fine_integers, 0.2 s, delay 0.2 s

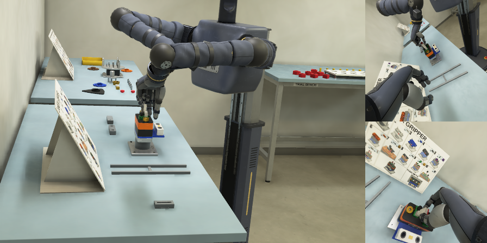R 425 10 1035, 1 2 -100, 86 -51 0, 4, tips 15 33 125, 16 59 124, 7 45 63, -10 43 56, -22 42 51. L 581 291 1088, 0 0 -100, 34 94 0, 26, tips 14 -26 124, 24 -67 125, 6 -67 125, -10 -40 66, -22 -39 60. Base. Camera 1465 1550 1490, -60 -76 -27, -79 60 8
42453,1013,103487,-27192,-15520,-294,373,1543,3304,12456,1583,5857,12449,698,4496,6263,-995,4320,5588,-2180,4166,5113,58086,29104,108790,5463,30901,-19,2612,1445,-2624,12397,2371,-6739,12518,605,-6732,12502,-1012,-4000,6579,-2161,-3869,5978,0,0,0

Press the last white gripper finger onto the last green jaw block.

42573,931,103717,-27203,-15505,-280,2,1762,4761,12030,1769,4586,11974,694,4504,6264,-1006,4345,5562,-2106,4086,5103,58164,29078,108771,5464,30908,-16,2628,1426,-2604,12393,2367,-6733,12519,601,-6684,12521,-1017,-3991,6578,-2136,-3873,5985,7,7,0
